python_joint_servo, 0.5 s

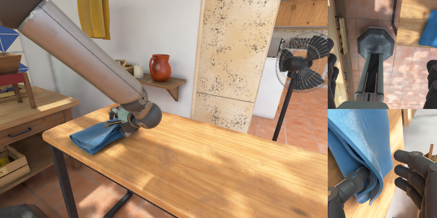R joints 50 75 -99 63 -6 68 40, 454 -472 833, 30 83 -47, 16 44 88, 34, tips 0 -27 145, 23 25 146, 0 25 146, -23 25 147. L joints 151 -8 -122 75 -69 68 -102, 482 -64 1307, 0 0 -100, 0 -100 0, 126, tips 0 76 145, 23 -74 147, 0 -74 147, -23 -74 147. Torso joints 776. Camera 18 -933 1154, 79 47 -39, 52 -86 2
right.servo_j([0.865, 1.303, -1.733, 1.108, -0.100, 1.182, 0.699])
right.gripper.move(0.034)
right.move_thumb(0.000, -0.027, 0.145)
right.move_index(0.023, 0.025, 0.146)
right.move_middle(0.000, 0.025, 0.146)
right.move_ring(-0.023, 0.025, 0.147)
left.servo_j([2.627, -0.140, -2.128, 1.315, -1.207, 1.182, -1.776])
left.gripper.move(0.126)
left.move_thumb(0.000, 0.076, 0.145)
left.move_index(0.023, -0.074, 0.147)
left.move_middle(0.000, -0.074, 0.147)
left.move_ring(-0.023, -0.074, 0.147)
torso.move(0.776)

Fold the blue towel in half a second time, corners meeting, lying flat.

right.servo_j([0.904, 1.212, -1.743, 0.959, -0.130, 1.244, 0.706])
right.gripper.move(0.035)
right.move_thumb(0.000, -0.026, 0.145)
